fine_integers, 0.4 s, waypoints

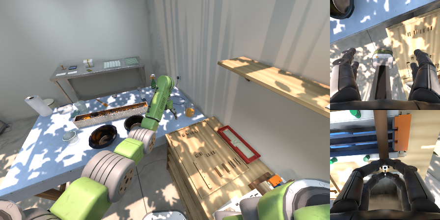R 10 -667 163, 0 0 -100, -95 -30 0, 0, tips 19 -7 146, 18 7 146, -18 7 146, -18 -6 146. L 635 -38 298, 0 0 -100, 0 -100 0, 126, tips 18 74 147, 18 -74 147, -18 -74 147, -18 74 147. Base. Camera 116 -8 847, 73 -4 -68, -6 -100 0
1025,-66717,16317,-25324,18559,-67,0,1851,-679,14578,1842,703,14603,-1842,709,14601,-1842,-613,14604,63489,-3797,29751,-31396,-1,31,12610,1842,7399,14658,1842,-7408,14654,-1842,-7408,14653,-1842,7407,14654,0,0,0

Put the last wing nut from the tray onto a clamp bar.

1041,-66634,15949,-25323,18566,-77,0,1795,308,14090,1942,-604,14002,-1742,-509,14077,-1742,673,14006,63486,-3750,29755,-31408,-2,14,12610,1842,7402,14657,1842,-7409,14653,-1842,-7409,14653,-1842,7410,14653,-4,-1,1
